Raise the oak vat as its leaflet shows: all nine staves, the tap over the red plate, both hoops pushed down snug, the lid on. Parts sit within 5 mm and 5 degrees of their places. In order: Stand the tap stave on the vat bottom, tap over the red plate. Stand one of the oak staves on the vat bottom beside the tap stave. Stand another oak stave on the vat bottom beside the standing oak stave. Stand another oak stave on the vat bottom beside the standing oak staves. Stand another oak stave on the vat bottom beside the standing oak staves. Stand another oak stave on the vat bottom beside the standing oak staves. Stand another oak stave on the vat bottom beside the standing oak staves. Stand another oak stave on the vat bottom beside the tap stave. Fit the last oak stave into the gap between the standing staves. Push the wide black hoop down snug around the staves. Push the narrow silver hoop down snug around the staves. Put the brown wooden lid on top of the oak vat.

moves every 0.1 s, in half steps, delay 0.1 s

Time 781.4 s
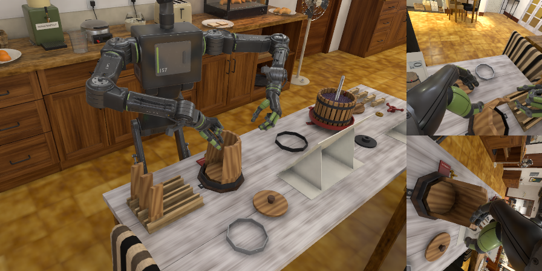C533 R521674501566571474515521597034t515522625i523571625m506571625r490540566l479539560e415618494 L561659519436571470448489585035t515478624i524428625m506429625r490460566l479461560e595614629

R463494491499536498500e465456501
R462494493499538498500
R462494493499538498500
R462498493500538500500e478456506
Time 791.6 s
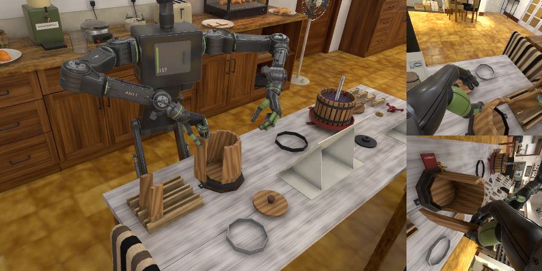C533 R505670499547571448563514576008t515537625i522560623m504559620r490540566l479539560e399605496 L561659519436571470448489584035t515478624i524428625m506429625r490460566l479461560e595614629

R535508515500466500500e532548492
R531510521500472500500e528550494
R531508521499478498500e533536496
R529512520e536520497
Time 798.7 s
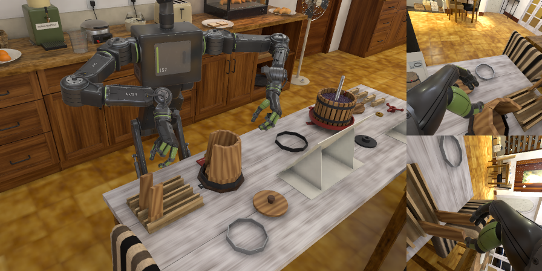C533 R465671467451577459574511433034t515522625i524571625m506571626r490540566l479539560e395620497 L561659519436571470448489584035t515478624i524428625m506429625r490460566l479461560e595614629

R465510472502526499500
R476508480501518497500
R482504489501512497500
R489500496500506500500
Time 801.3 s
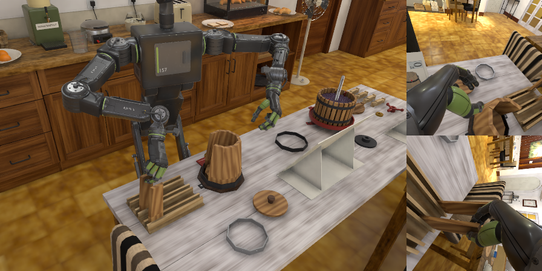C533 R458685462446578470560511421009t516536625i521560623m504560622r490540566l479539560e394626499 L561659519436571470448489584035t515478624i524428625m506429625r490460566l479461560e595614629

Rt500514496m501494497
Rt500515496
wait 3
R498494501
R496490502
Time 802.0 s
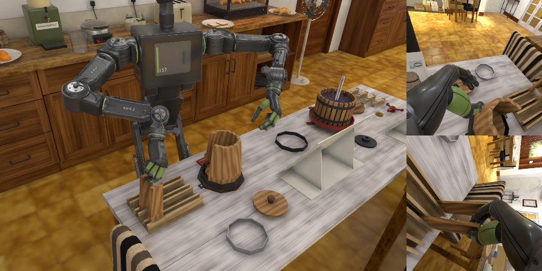C533 R458685462445578470560511421008t516537626i522560623m505560622r490540566l479539560e394626499 L561659519436571470448489584035t515478624i524428625m506429625r490460566l479461560e595614629

R498482501
R498476501
R499462503
R501450506
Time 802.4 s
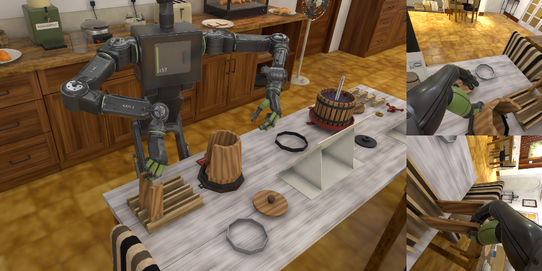C533 R458681462446578470560511421008t516537626i522560623m505560622r490540566l479539560e394625498 L561659519436571470448489585035t515478624i524428625m506429625r490460566l479461560e595614629

R516448526500492500500
R533454549500484500500
R547466569501478502500e531486490
R554478581501476502500e543492489
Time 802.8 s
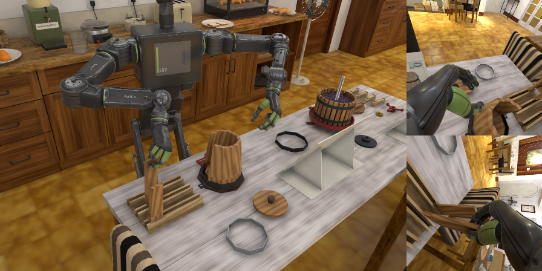C533 R463671468448578465566511426008t516536626i522559622m505559622r490540566l479539560e395622498 L561659519436571470448489584035t515478624i524428625m506429625r490460566l479461560e595614629

R558488588501476502500e554498488
R557492591501476502500
R557492591500476500500
R558494588500476500500
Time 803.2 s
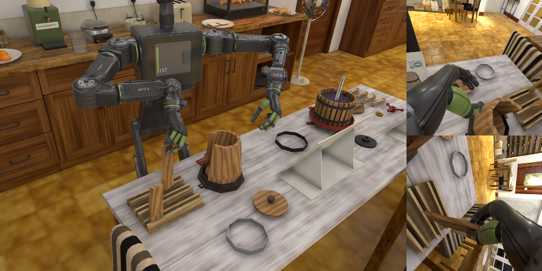C533 R476669487454578457578512439008t516536626i522559622m505559622r490540566l479539560e405621495 L561659519436571470448489584035t515478624i524428625m506429625r490460566l479461560e595614629

R562496584501474502500
R565500580503472501500e581506505
R569506578502472499500e580504507
R567510575500470500500
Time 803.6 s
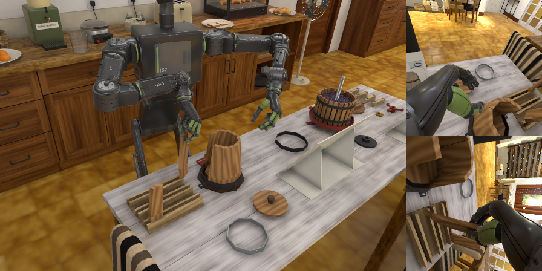C533 R490669504463578449589513456008t516536626i522559622m505559622r490540566l479539560e422623495 L561659519436571470448489584035t515478624i524428625m506429625r490460566l479461560e595614629

R564514568500472500500
R559514561502474499500
R548512548502480499500
R540510535500488500500
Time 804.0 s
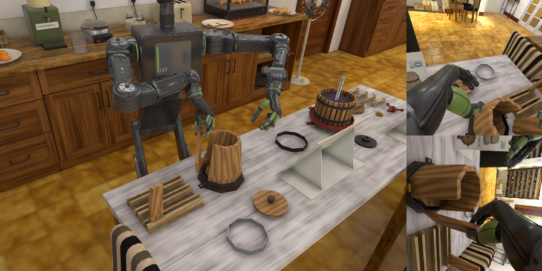C533 R505672518474578443596513474008t516536626i522559622m505559622r490540566l479539560e437625498 L561659519436571470448489584035t515478624i524428625m506429625r490460566l479461560e595614629

R531510523
R524508518
R511504510
hold
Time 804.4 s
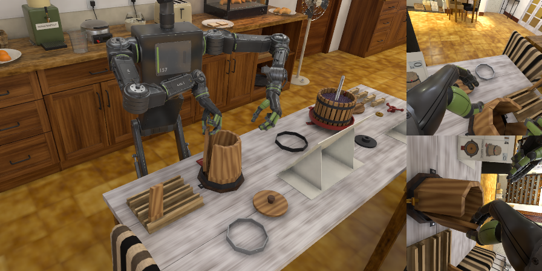C533 R512674522475578442596514477008t516536626i522559622m505559622r490540566l479539560e445627502 L561659519436571470448489584035t515478624i524428625m506429625r490460566l479461560e595614629

hold
hold
R499498503503500501500
R502502504504502505500e511496504
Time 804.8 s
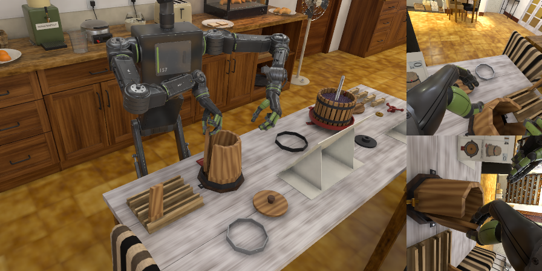C533 R511675523475578442596514477008t516536626i522559622m505559622r490540566l479539560e446628502 L561659519436571470448489585035t515478624i524428625m506429625r490460566l479461560e595614629

R505504506504506509500e521496508
R505504506504508509500
R505506506503506507500
R502508505502504505500
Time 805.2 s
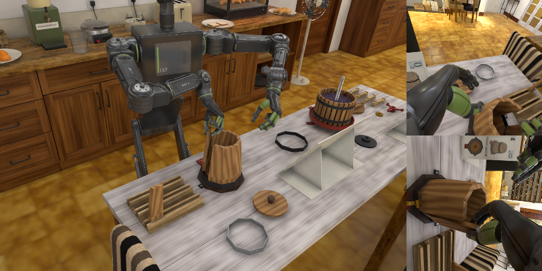C533 R513676524469578446594520474008t516536626i522559622m505559622r490540566l479539560e449627503 L561659519436571470448489584035t515478624i524428625m506429625r490460566l479461560e595614629

R501508502
R498508501
R496510502500500500500
R496510502
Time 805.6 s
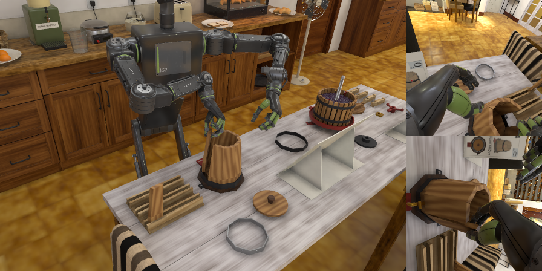C533 R513678524466578447594522473008t516536626i522559622m505559622r490540566l479539560e450629504 L561659519436571470448489584035t515478624i524428625m506429625r490460566l479461560e595614629

R498508501
R498508501
R499508503
R499508503
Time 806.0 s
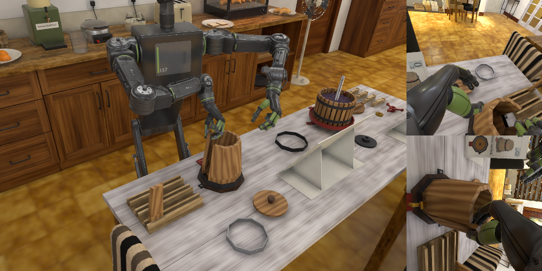C533 R513681524466578447594522473008t516536626i522559622m505559622r490540566l479539560e450630504 L561659519436571470448489585035t515478624i524428625m506429625r490460566l479461560e595614629

R501508502500500500500
R500510500
R498510501
R496510502
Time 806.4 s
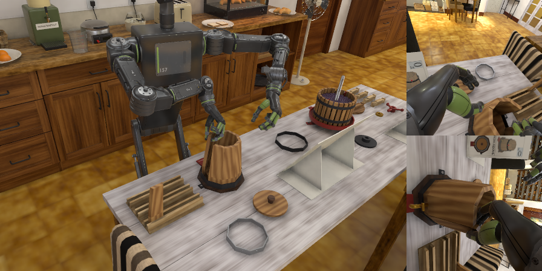C533 R514683524466578447594523473008t516536626i522559622m505559622r490540566l479539560e451631505 L561659519436571470448489584035t515478624i524428625m506429625r490460566l479461560e595614629

R496508502
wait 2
Rt500510497i500496498m500496498
Rt500503499i500499499m500499499
Rt500499500i500501500m500501500
Rt500497500i500503501m500503501
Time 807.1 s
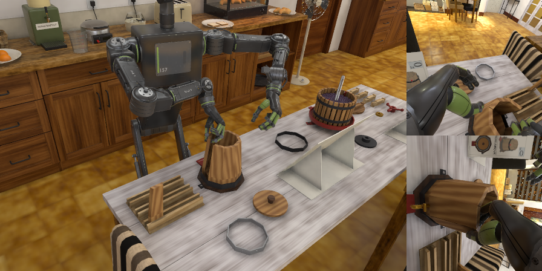C533 R514685524466578447594523473009t516535626i522560622m505560621r490540566l479539560e450632505 L561659519436571470448489584035t515478624i524428625m506429625r490460566l479461560e595614629

R496496502t500494499i500506501m500506501
Rt499484498i501515502m500514502
Rt499488499i501512502m501511502
Rt499493499i501505501m501504502
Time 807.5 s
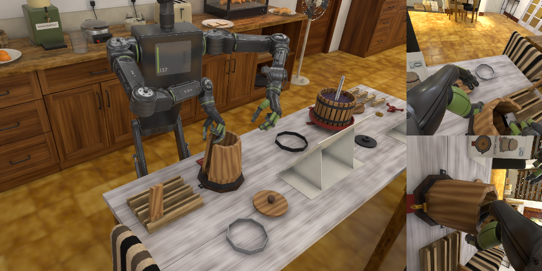C533 R514684524466578447594523473031t516525625i523571624m505570623r490540566l479539560e450632505 L561659519436571470448489584035t515478624i524428625m506429625r490460566l479461560e595614629

R497496499t499500500i500497501
R497480499t500501500
R494464496500502500500
R484454479500506500500
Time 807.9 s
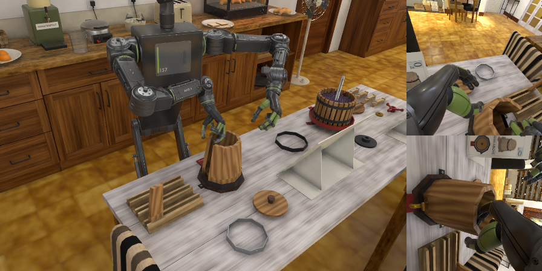C533 R514682524466578447594523473034t515522624i523571625m506571625r490540566l479539560e450632505 L561659519436571470448489584035t515478624i524428625m506429625r490460566l479461560e595614629

R471452456499512498500
R455464430500520496500i500501500e445474472
R445478413499524494500e429480471
R442486406499524494500e422486474
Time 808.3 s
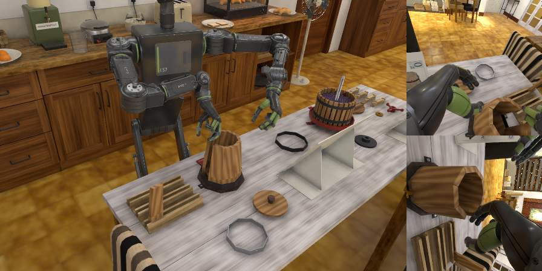C533 R507674513462578451590521463034t515522624i523571625m506571625r490540566l479539560e443627501 L561659519436571470448489584035t515478624i524428625m506429625r490460566l479461560e595614629

R441490408500524496500e425488479
R441494408500526496500
R442496408498526495500
R442494406498524495500
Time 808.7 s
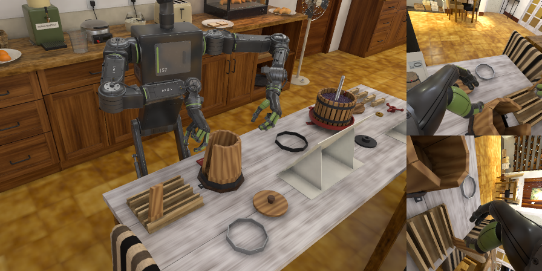C533 R494673493456580459583517446034t515522624i523571625m506571625r490540566l479539560e426624496 L561659519436571470448489584035t515478624i524428625m506429625r490460566l479461560e595614629

R441492404499524494500
R443496403499524494500
R443500405500522496500e450490501
R446502406500520496500
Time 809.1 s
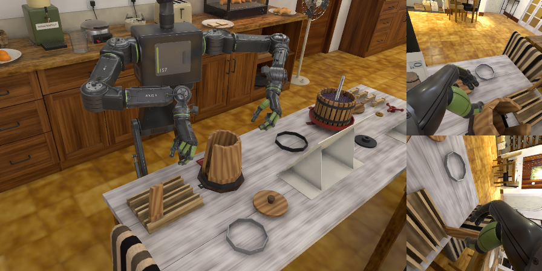C533 R482672472453582467572514432034t515522624i523571625m506571625r490540566l479539560e412623495 L561659519436571470448489584035t515478624i524428625m506429625r490460566l479461560e595614629

R448502410499520494500
R453504420500518496500
R458502433500514496500
R469502452498508496500
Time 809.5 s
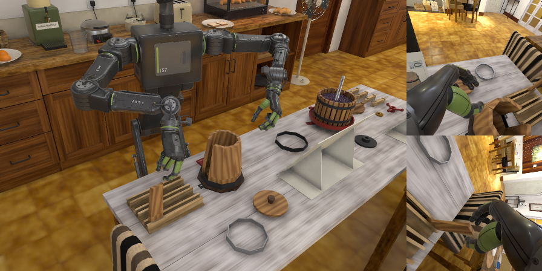C533 R472673454451583474563513423034t515522624i523571625m506571625r490540566l479539560e404622496 L561659519436571470448489584035t515478624i524428625m506429625r490460566l479461560e595614629

R480500470499506498500
R489498485
hold
hold
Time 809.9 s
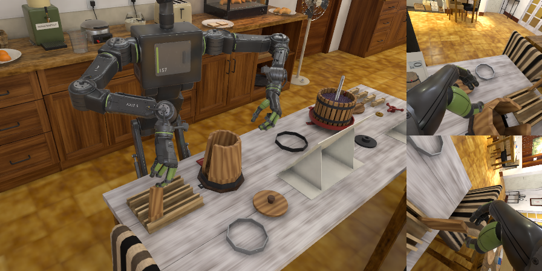C533 R468673448451584476560512421034t515522624i523571625m506571625r490540566l479539560e402623496 L561659519436571470448489584035t515478624i524428625m506429625r490460566l479461560e595614629

hold
R495514504499500498500
R492530506
R491542504
R494544501e499512503
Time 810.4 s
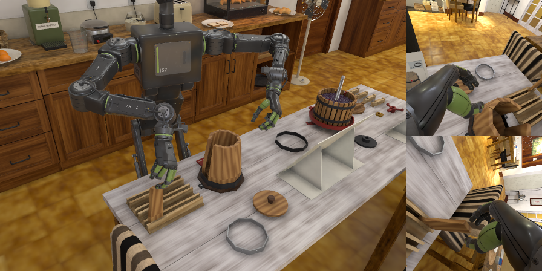C533 R468677448452584476560511421034t515522624i523571625m506571625r490540566l479539560e402624497 L561659519436571470448489584035t515478624i524428625m506429625r490460566l479461560e595614629

R496538502e499510503
R496524502
R497512503
hold
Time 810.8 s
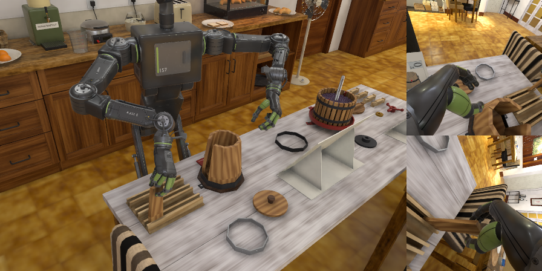C533 R467685448452584476560511421034t515522624i523571625m506571625r490540566l479539560e402627497 L561659519436571470448489584035t515478624i524428625m506429625r490460566l479461560e595614629

hold
Rt501508500i498497500m498496501
Rt500508500i499495499m498493497
Rt500509500i500493498m499493497
Rt500509499i500493498m500493497
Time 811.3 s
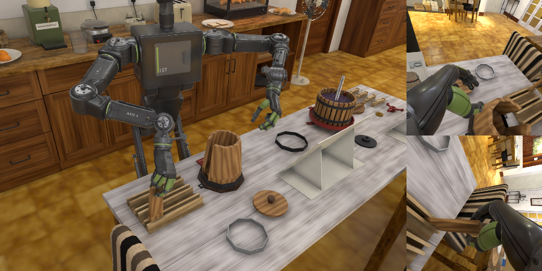C533 R467685449452584476560511421025t516528624i522569625m504567625r490540566l479539560e402627497 L561659519436571470448489584035t515478624i524428625m506429625r490460566l479461560e595614629

Rt501509499i500493498m500493497
Rt501509499i499493498m500493497
Rt501509499i499493498m500493497
Rt501511498i499493498m501493497
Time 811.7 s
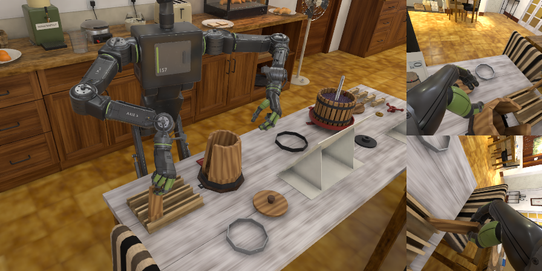C533 R467685449452584476560511421010t516536624i522561623m504560621r490540566l479539560e402627497 L561659519436571470448489584035t515478624i524428625m506429625r490460566l479461560e595614629

Rt501514496i499493497
Rt500514496
Rt500515496
Ri500494498
hold
R499496498
R501492497
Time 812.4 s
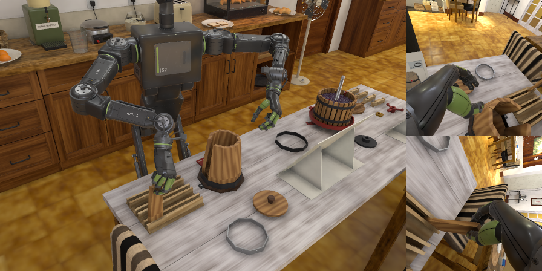C533 R467685449452584476560511421008t516536626i522560623m505559621r490540566l479539560e402627497 L561659519436571470448489584035t515478624i524428625m506429625r490460566l479461560e595614629

R503486497
R501478497
R499462498
R498450501497498499500
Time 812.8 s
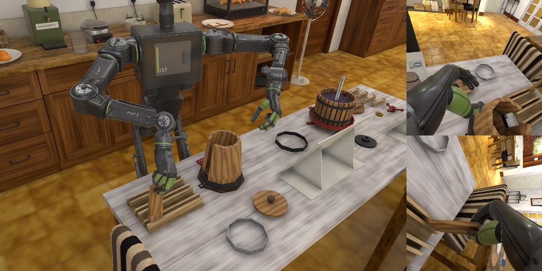C533 R468683448452584476560511421008t516536626i522560623m505560621r490540566l479539560e402626497 L561659519436571470448489584035t515478624i524428625m506429625r490460566l479461560e595614629

R503450512497490499500
R506460523500480500500
R511468534501470502500
R514476540501466502500
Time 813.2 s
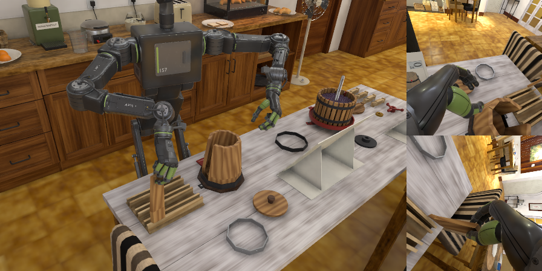C533 R469674450454584472566511425008t516536626i522559623m505559620r490540566l479539560e400623497 L561659519436571470448489585035t515478624i524428625m506429625r490460566l479461560e595614629

R516482541500462500500
R516484541500462500500
R518484540501462502500e486484502
R519484542501462502500
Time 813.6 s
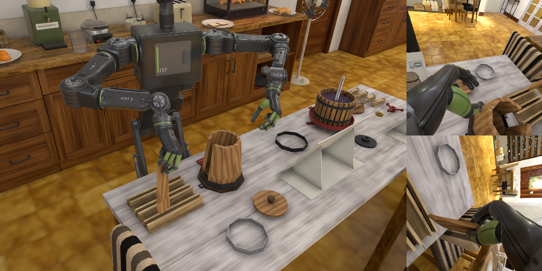C533 R473670458463584460583511446008t516536626i522559622m505559620r490540566l479539560e395621498 L561659519436571470448489584035t515478624i524428625m506429625r490460566l479461560e595614629

R523488551500462500500
R526494561502464499500
R530496565502462499500
R532498569500462500500
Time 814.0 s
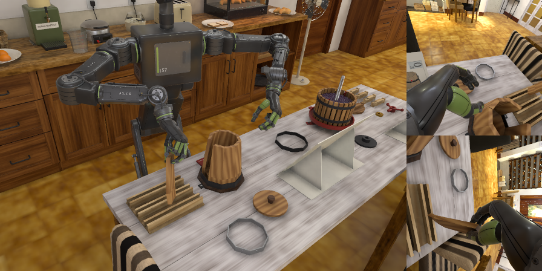C533 R479668468474583451595512471008t516536626i522559622m505559620r490540566l479539560e392619498 L561659519436571470448489584035t515478624i524428625m506429625r490460566l479461560e595614629

R532496571501462502500
R534496570501462502500
R536498569500462500500
R538504568500462500500e523498494
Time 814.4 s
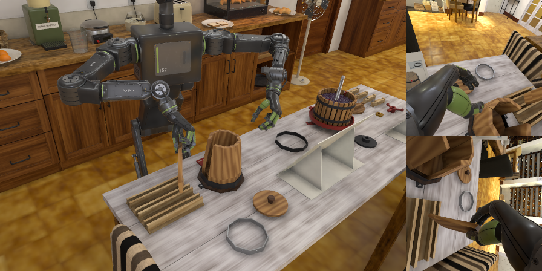C533 R487667483488583446599513499008t516536626i522559622m505559620r490540566l479539560e394619498 L561659519436571470448489584035t515478624i524428625m506429625r490460566l479461560e595614629

R543510570502462499500
R547512569502464499500
R544516568501466502500
R542514564501468502500
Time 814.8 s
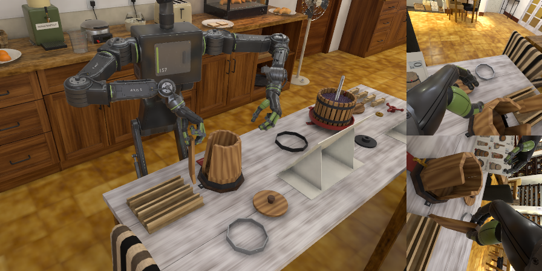C533 R497670497504584445595513527008t516536626i522559622m505559620r490540566l479539560e400620496 L561659519436571470448489584035t515478624i524428625m506429625r490460566l479461560e595614629

R539514552500474500500
R534514540502484499500
R527514525502492499500
R520512515
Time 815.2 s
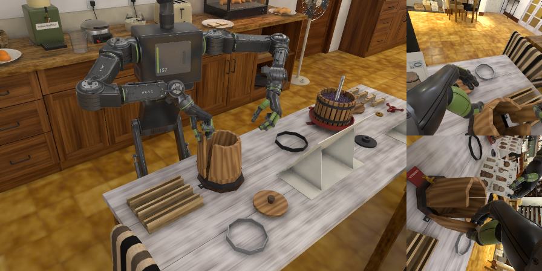C533 R506673508513584447589514544008t516536626i522559622m505559620r490540566l479539560e409623495 L561659519436571470448489584035t515478624i524428625m506429625r490460566l479461560e595614629

R510504507
R502500504
hold
hold
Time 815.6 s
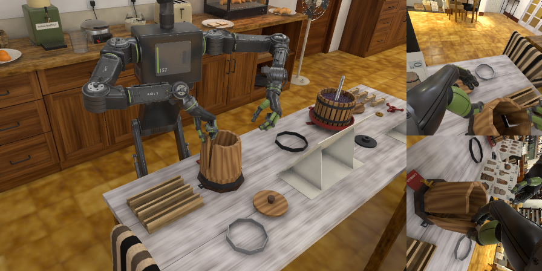C533 R510675510514584447588514545008t516536626i522559622m505559621r490540566l479539560e413624495 L561659519436571470448489584035t515478624i524428625m506429625r490460566l479461560e595614629

hold
R502500504501500502500
R505502506502502504500
R506504508502504505500
R506506508502502505500
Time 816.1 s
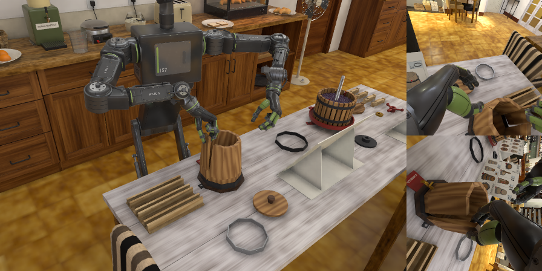C533 R510676511511585448588515544008t516536626i522559623m505559621r490540566l479539560e414624495 L561659519436571470448489585035t515478624i524428625m506429625r490460566l479461560e595614629

R508504507
R508500507501500502500
R505498506
R505498506
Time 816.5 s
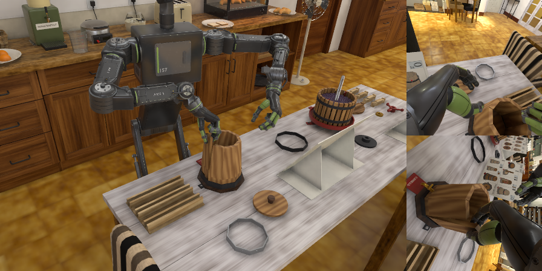C533 R512677512509586449588517544008t516536626i522559623m505559620r490540566l479539560e418625495 L561659519436571470448489584035t515478624i524428625m506429625r490460566l479461560e595614629

R507500506
R505500506
R502504504
R499506503
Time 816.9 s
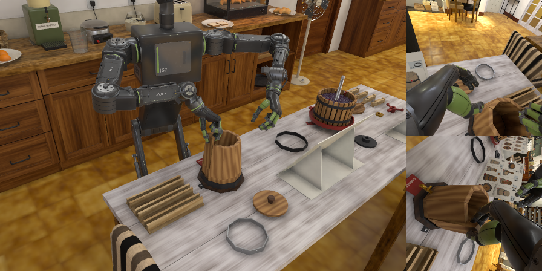C533 R514677513509586449588517544008t516536626i522559623m505559620r490540566l479539560e420625495 L561659519436571470448489584035t515478624i524428625m506429625r490460566l479461560e595614629

R499508503
R499508503e507498501
R498508501498500501500
R500506500
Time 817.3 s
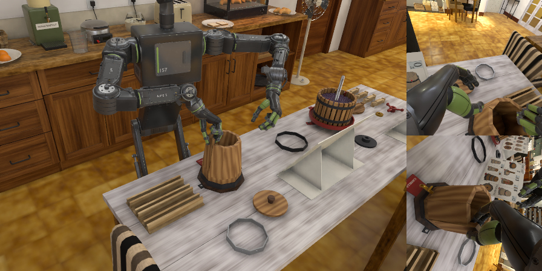C533 R514680514509585449588517544008t516536626i522559623m505559621r490540566l479539560e421626496 L561659519436571470448489584035t515478624i524428625m506429625r490460566l479461560e595614629

R499508503
R499508503500500500500
R499510503
R499510503498500501500
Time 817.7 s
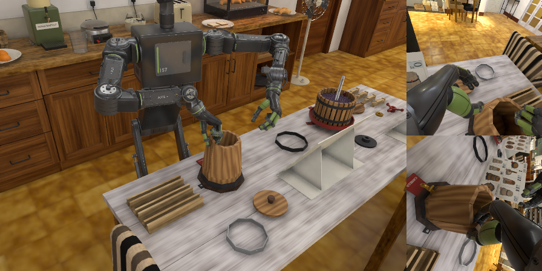C533 R515682514508585448588518544008t516536626i522559623m505559621r490540566l479539560e422626496 L561659519436571470448489584035t515478624i524428625m506429625r490460566l479461560e595614629

R498510501
R500510500501500502500
R501510502501500502500
R499506503
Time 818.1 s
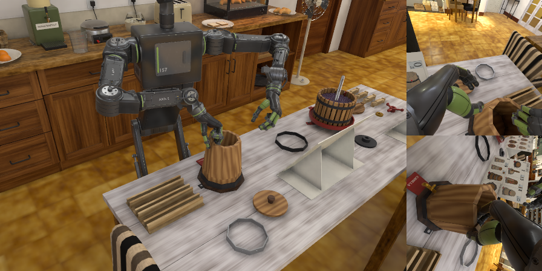C533 R515685514507585448588520544008t516536626i522559623m505559621r490540566l479539560e423628496 L561659519436571470448489584035t515478624i524428625m506429625r490460566l479461560e595614629

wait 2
Rt500510497i500496498m500496498
Rt500502500i500499500m500499500
Rt500498500i500502500m500501500
R496496502t500497499i500504500m500504500
Rt500492499i500508501m500508501
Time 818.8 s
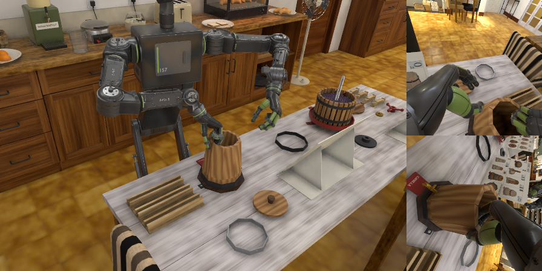C533 R515685514507585448588520544011t516534626i522560623m505559621r490540566l479539560e423628496 L561659519436571470448489584035t515478624i524428625m506429625r490460566l479461560e595614629

R497496499t500485498i501513502m501514503
Rt500489499i501509502m501510503
Rt500495499i501502501m501503502
Ri501498501m501498502
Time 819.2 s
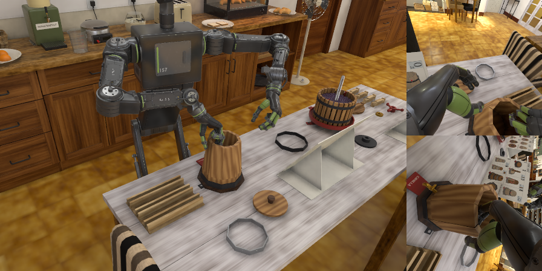C533 R515685514507585448588520544035t516522624i523572624m505572623r490540566l479539560e423628496 L561659519436571470448489584035t515478624i524428625m506429625r490460566l479461560e595614629

Rm501498501e511466495
Re518438492
R499496503t500501500e523426494
Ri500501500e525426497
